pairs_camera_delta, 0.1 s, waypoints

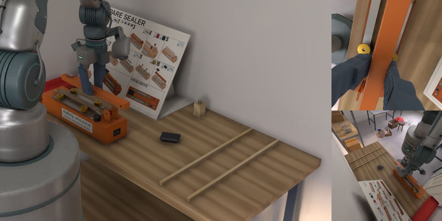R -215 -67 1731, -3 88 47, 68 -32 66, 25. Base. Camera 895, 4 -88 -47

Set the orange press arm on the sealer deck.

position x=-35 y=-2 z=+27 rotation rx=+0.1 ry=-0.1 rz=+0.5 grip=-9 | base forward=+0 left=+0 turn_left=+0.0
